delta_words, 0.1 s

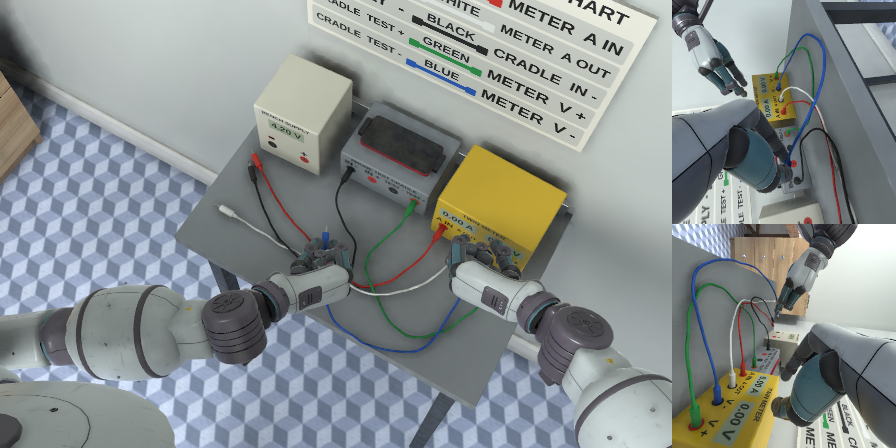R 233 1136 481, 12 50 86, -98 -5 17, 16, tips 21 33 153, 23 83 155, 8 55 93. L -15 1204 507, 5 50 87, -100 5 3, 0, tips 20 -46 153, 24 -71 156, 9 -56 79. Base. Camera 1290, 0 91 42, 100 0 0

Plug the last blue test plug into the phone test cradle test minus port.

R open 1t500500500i499500500m500499499 L right 20 down 5 away 10 cw 7t502487496i502513495m500500500 B500500500
